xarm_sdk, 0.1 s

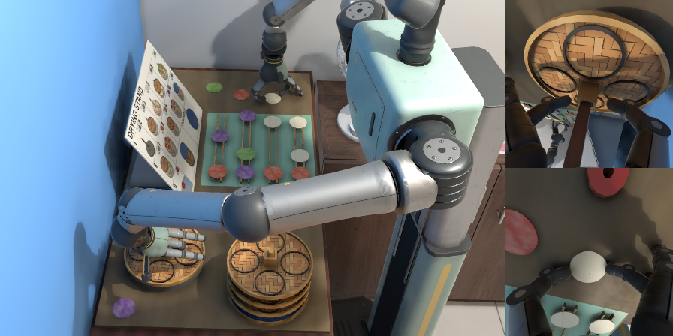R 193 -623 14, -2 -1 -100, -96 -27 2, 47, tips 0 -34 129, 23 92 137, 0 31 132, -23 92 137. L 586 -13 73, -27 -44 -86, 95 -28 -15, 49, tips 0 35 130, 23 -103 129, 0 -32 132, -23 -102 129. Camera 559 983 1332, -13 -69 -71, -99 16 2
right.set_servo_cartesian([192.8, -622.9, 14.3, 178.6, 0.0, -74.5])
right.set_gripper_position(316)
right.move_thumb(0.0, -34.0, 129.1)
right.move_index(23.0, 92.0, 136.7)
right.move_middle(0.0, 30.6, 131.5)
right.move_ring(-23.0, 92.4, 136.8)
left.set_servo_cartesian([586.1, -13.3, 72.5, -170.0, 29.4, 78.2])
left.set_gripper_position(333)
left.move_thumb(0.0, 34.6, 130.4)
left.move_index(23.0, -102.7, 128.9)
left.move_middle(0.0, -32.4, 131.9)
left.move_ring(-23.0, -102.5, 129.3)

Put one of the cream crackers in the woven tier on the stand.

right.set_servo_cartesian([194.3, -621.9, 16.1, 180.1, 0.0, -74.6])
right.set_gripper_position(214)
right.move_thumb(0.0, -29.9, 127.6)
right.move_index(23.0, 86.8, 139.9)
right.move_middle(0.0, 24.5, 129.5)
right.move_ring(-23.0, 85.4, 141.1)
left.set_servo_cartesian([586.5, -9.1, 78.6, -170.0, 29.3, 78.2])
left.set_gripper_position(337)
left.move_thumb(0.0, 35.0, 130.5)
left.move_index(23.0, -103.1, 128.8)
left.move_middle(0.0, -32.7, 132.0)
left.move_ring(-23.0, -102.9, 129.1)
